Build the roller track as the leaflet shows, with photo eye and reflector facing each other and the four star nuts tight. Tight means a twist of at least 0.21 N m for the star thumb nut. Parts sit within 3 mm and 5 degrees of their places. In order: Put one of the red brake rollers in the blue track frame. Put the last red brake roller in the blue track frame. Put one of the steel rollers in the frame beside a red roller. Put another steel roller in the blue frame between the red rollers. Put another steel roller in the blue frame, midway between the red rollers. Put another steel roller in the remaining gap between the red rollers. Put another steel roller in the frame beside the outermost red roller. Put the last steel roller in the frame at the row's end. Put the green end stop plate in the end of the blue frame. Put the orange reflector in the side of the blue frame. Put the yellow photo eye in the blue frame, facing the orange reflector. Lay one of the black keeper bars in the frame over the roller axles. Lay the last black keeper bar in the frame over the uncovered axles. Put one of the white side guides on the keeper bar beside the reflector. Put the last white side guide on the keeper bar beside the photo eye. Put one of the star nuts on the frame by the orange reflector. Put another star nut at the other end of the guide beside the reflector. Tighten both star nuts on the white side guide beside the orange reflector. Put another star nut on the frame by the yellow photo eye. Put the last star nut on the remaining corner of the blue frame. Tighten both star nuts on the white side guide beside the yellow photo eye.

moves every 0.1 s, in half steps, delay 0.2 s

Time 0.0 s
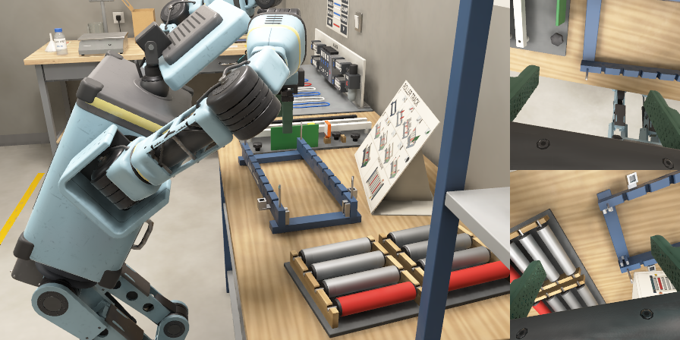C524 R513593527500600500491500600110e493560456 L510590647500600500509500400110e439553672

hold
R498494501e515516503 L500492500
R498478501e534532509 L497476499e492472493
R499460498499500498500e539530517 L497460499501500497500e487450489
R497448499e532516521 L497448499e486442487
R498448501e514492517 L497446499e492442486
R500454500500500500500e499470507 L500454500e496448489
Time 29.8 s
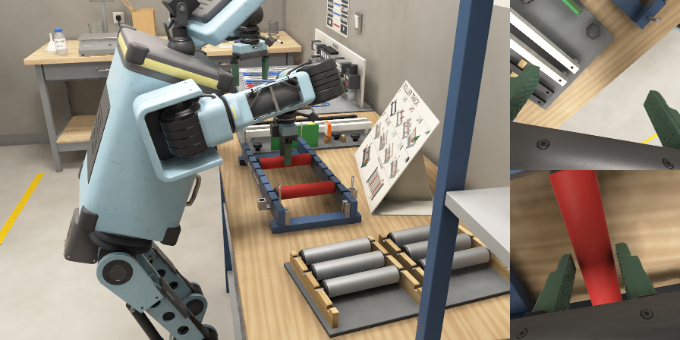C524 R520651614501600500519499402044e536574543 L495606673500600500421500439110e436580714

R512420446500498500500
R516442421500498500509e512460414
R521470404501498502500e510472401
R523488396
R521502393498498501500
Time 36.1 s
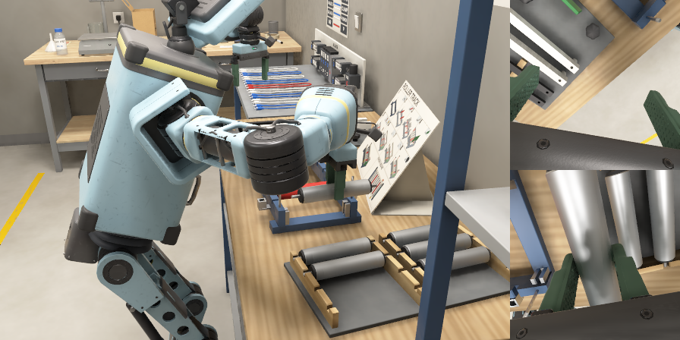C524 R541630512501600499524499403036e508578443 L495606672499600500421500439110e436580714

R478502610503504501500
R479510607
R483534586
R489556563500502500500e543506570
R493556533e526512540
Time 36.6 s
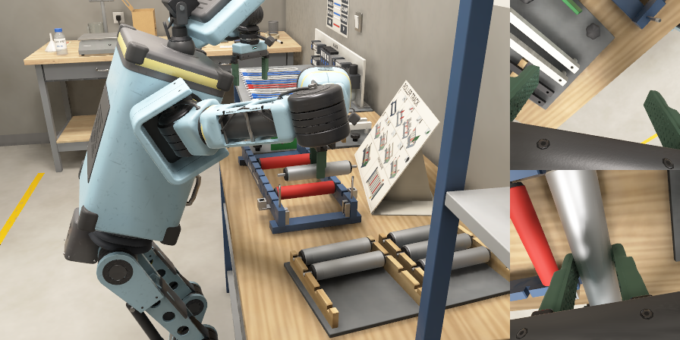C524 R535630542501600499521499402036e527567466 L495606673500600500421500439110e436580714

R498542513e512512514
R501522502 Le496492500
hold
R500498500
hold
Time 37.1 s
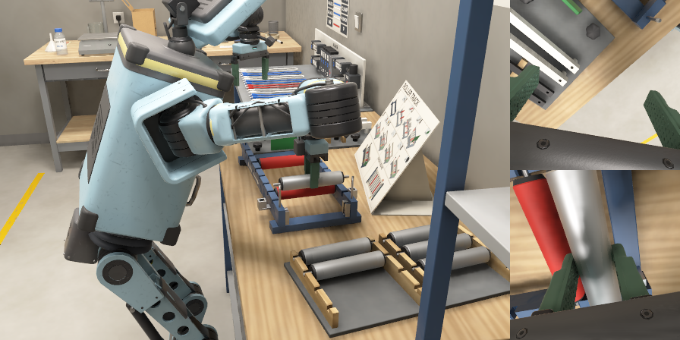C524 R533642551501600499520499402036e534570476 L495606672500600500421500439110e436579714

R500500500
R500512500
R500528500
R500536500
R499538498
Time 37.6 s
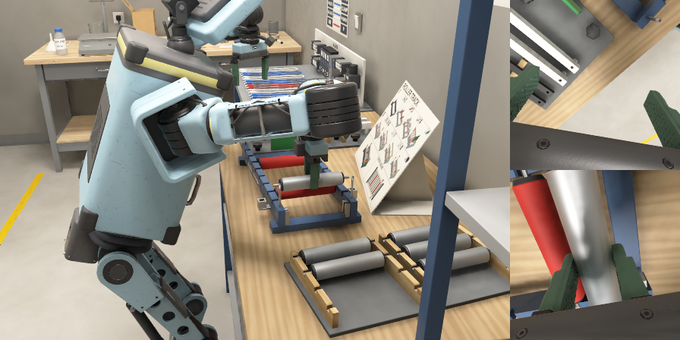C524 R533643551501600499520499402036e534570476 L495606672500600500421500439110e436579714

R499534498
R500526500
R500520500
R500516500
R500510500
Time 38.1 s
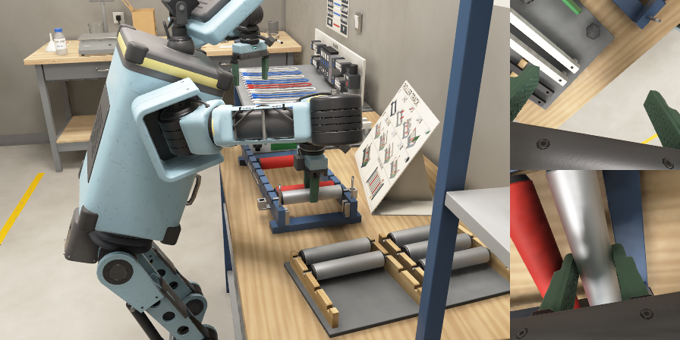C524 R534653550501600499520499402036e535575477 L495606672500600500421500439110e436579714

hold
hold
R498500501500500500510
R498500501500500500508
hold
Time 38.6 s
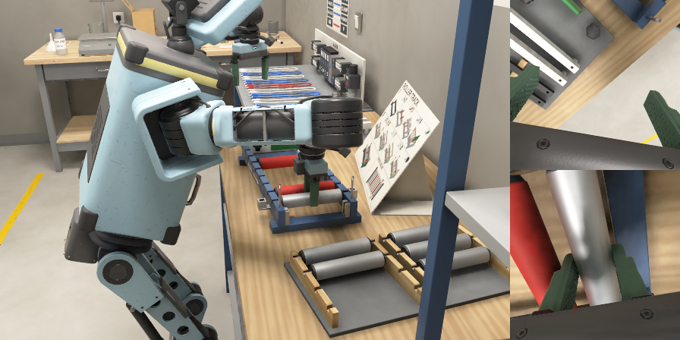C524 R534655550501600499520499402036e536577477 L495606673500600500421500439110e436579714

hold
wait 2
R502480499
R501456497
R502430492e484464479
R504414482e477458469
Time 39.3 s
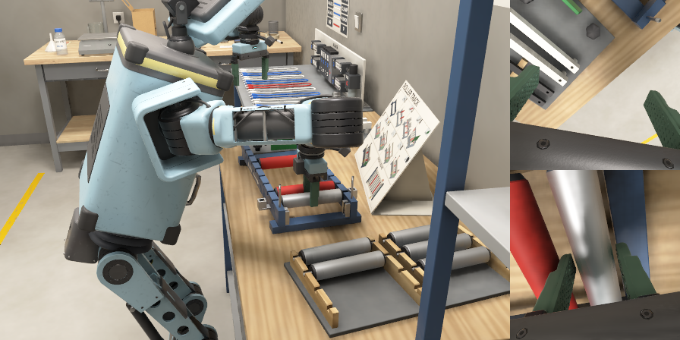C524 R533654550501600499520499402044e536576477 L495606673500600500421500439110e436579714

R508418457500498500500e461470446
R514436433e451484427
R515464414501496502500
R517484406500496500509
R519496401498496501500
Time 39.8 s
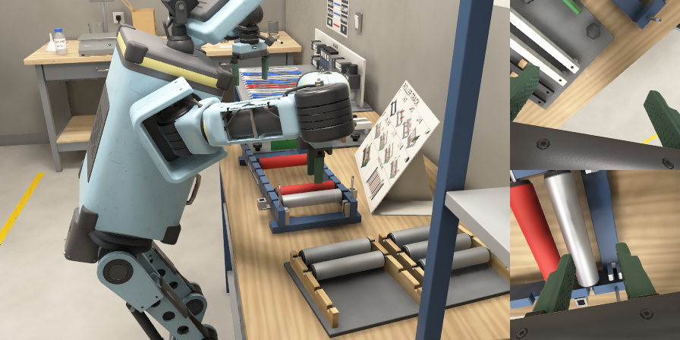C524 R535634541501600500521499402044e527568465 L495606673500600500421500439110e436579714

R519500401498496501500
R519500401
R521500400499496498500
R521502400
R519506401498496501500
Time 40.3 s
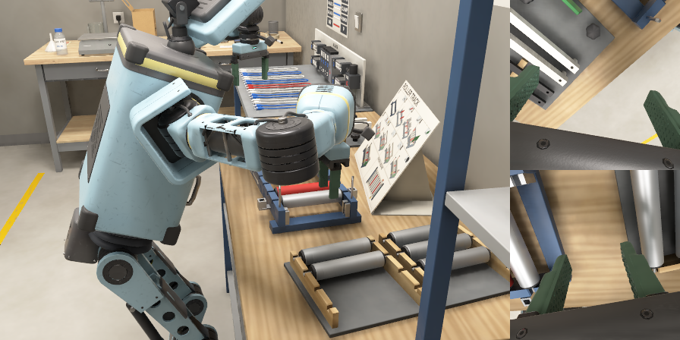C524 R540632514500600500525500403053e508578444 L495606673500600500421500439110e436579714

R518516404
R517530411498496501500
R511552432
R508564457
R505556479499500498500
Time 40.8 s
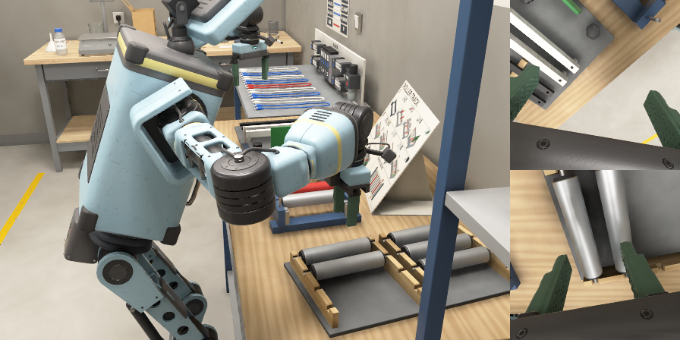C524 R545635488500600500529500404053e491589433 L495606672500600500421500439110e436579714

R502538495
R500518500
hold
hold
R500516500
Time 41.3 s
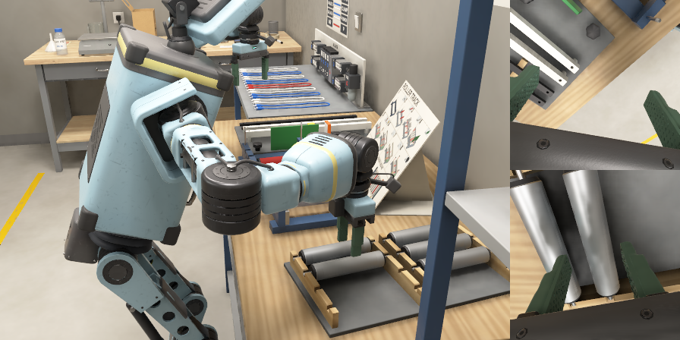C524 R546647482500600500529500404053e487591432 L495606673500600500421500439110e436579714

R499536498
R498548496
R499550498
R500542500
R500530500
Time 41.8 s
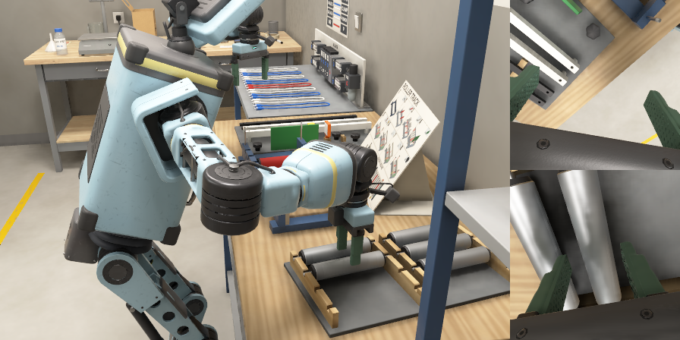C524 R546654482500600500529500404053e487592432 L495606673500600500421500439110e436579714

R500514500
R498504501
hold
R500500500500500500474
hold
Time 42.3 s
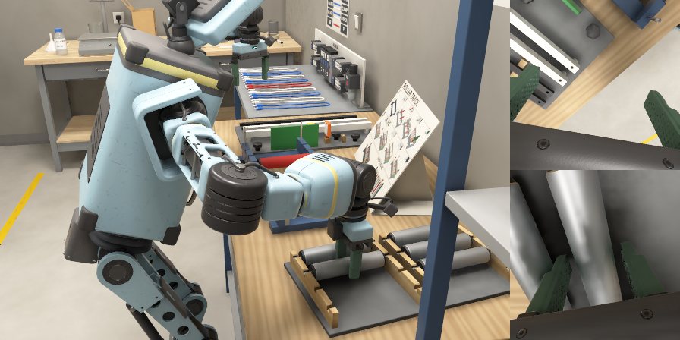C524 R546661482500600500529500404053e488592432 L495606672500600500421500439110e436579714

hold
hold
hold
hold
R500476500
R500448500
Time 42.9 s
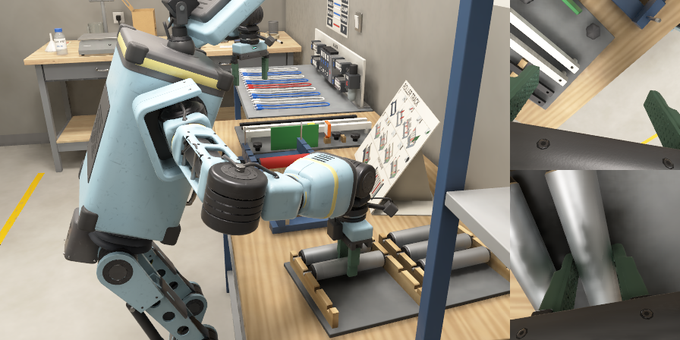C524 R546661482500600500529500404036e488592432 L495606672500600500421500439110e436579714

R501420502
R499400507
R496396525
R491408546
R487434573500502500500
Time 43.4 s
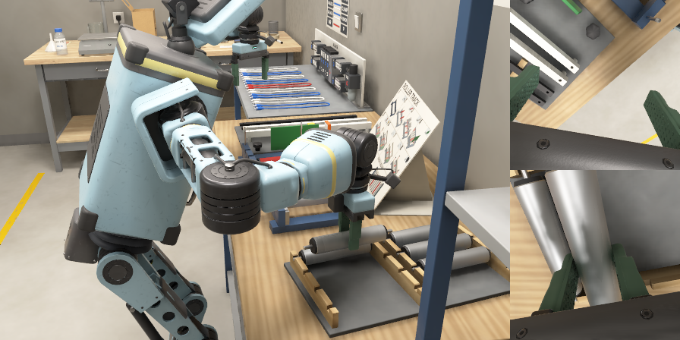C524 R546642483501600500529500404036e487591432 L495606672500600500421500439110e436579714

R484462595
R481484604501504502500e572466536
R480494606e577464545
R480498609500502500500e579462553
R480500609500502500500e578464564
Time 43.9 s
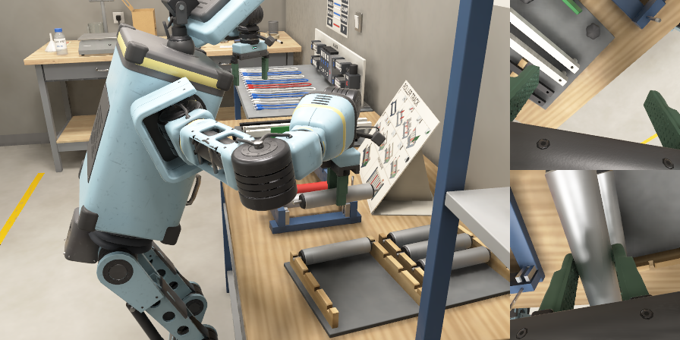C524 R541629506500600500527500404036e501584438 L495606673500600500421500439110e436579714

R481498608502504499500e574462573
R479500607e573468579
R479500607501502502500e570470592
R480500609501504502500e565470599
R482498610e556472604
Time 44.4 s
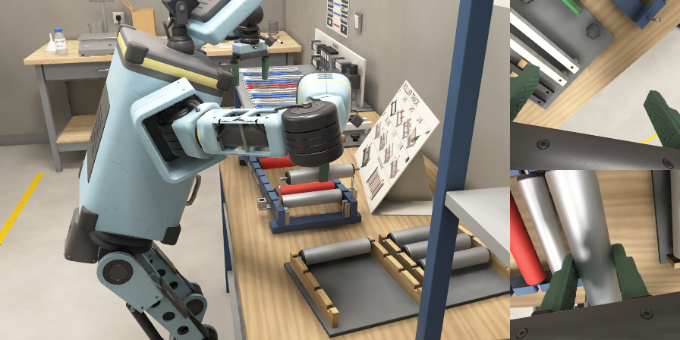C524 R536629535501600499525499403036e522574457 L495606672500600500421500439110e436579714

R480500609502502499500e549478607
R479502607502504499500e541484610
R481508604e531490606
R485534586
R490558560502502499500
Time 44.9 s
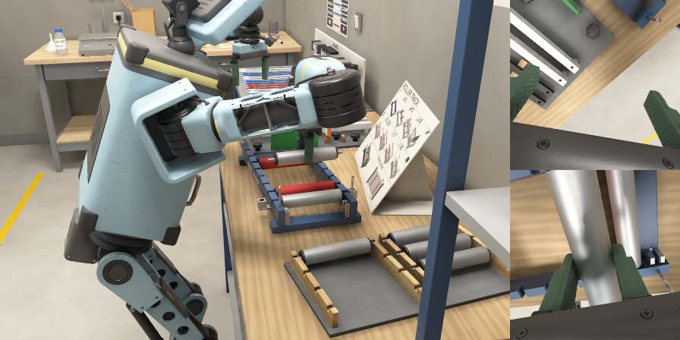C524 R530630565500600499521499402036e537567486 L495606673500600500421500439110e436579714

R494556531
R500540509
R502522499
R501506497500500500500
hold
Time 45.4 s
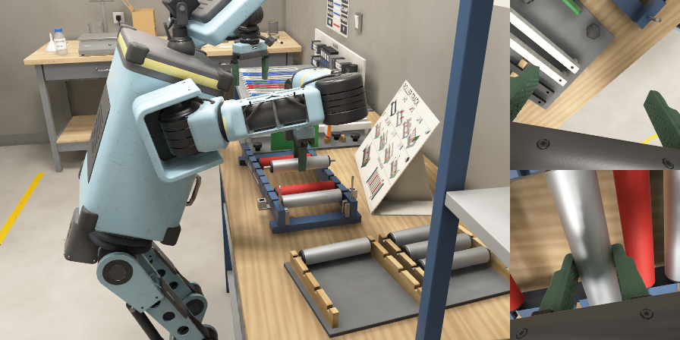C524 R528642576501600500520500402036e542572502 L495606672500600500421500439110e436579714

R500498500
R500502500
R500514500
R500528500
R500536500
R499536498
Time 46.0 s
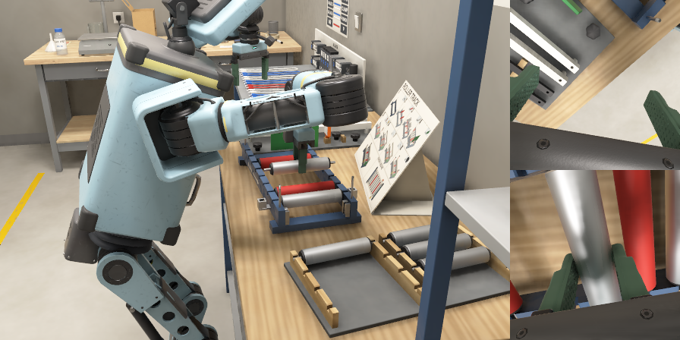C524 R528644576501600500520500402036e542573502 L495606672500600500421500439110e436579714

R499532498
R500526500
R500520500e500506509
R500516500
R500508500
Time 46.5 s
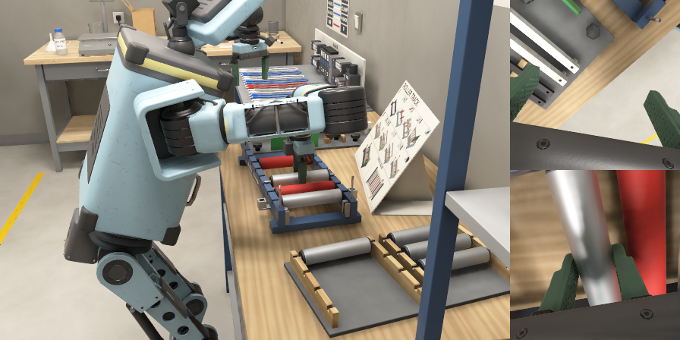C524 R528653576501600500520499402036e543579503 L495606672500600500421500439110e436579714

hold
hold
R500500500500500500510
R500500500500500500508
hold
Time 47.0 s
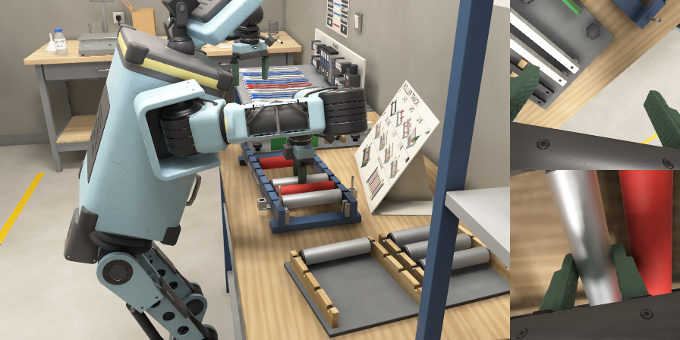C524 R528655576501600500520500402036e543579503 L495606672500600500421500439110e436579714

hold
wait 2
R500478500
R500452500
R506426494
R514412483
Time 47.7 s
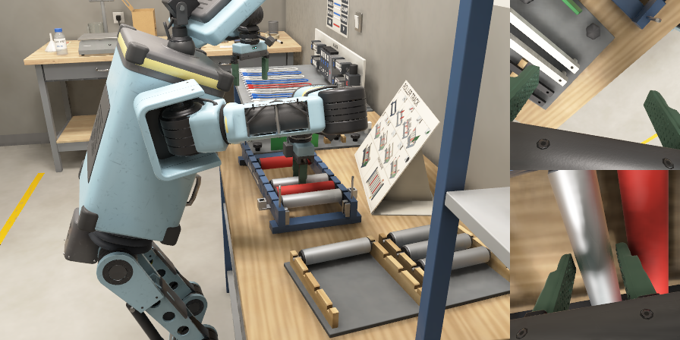C524 R528652576501600500520500402044e543579503 L495606673500600500421500439110e436579714

R532420462
R548440442500498500500e480474429
R559466429e478490421
R565486423498498501509e478504426
R566498421498496501500e477514428
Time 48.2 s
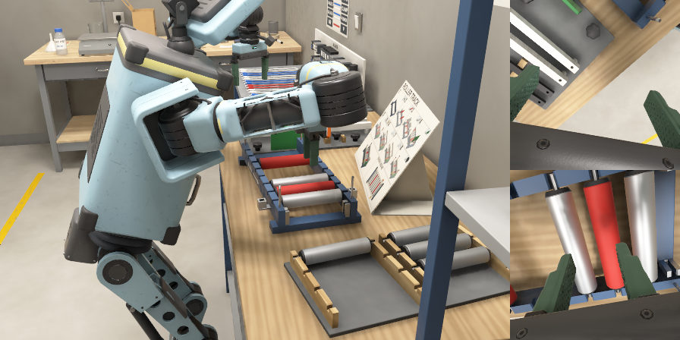C524 R536632566501600500521500402044e539569491 L495606673500600500421500439110e436579714

R567500418e473514430
R565500419500498500500
R566498421
R566502421500498500500
R568502420
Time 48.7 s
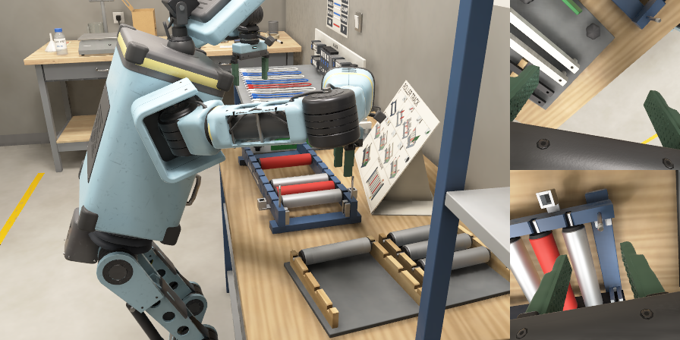C524 R554631544500600500523500403053e532572472 L495606672500600500421500439110e436579714

R567500418497498499500
R566500421e480502472
R566500421499498498500
R566500421
R565502419500498500500
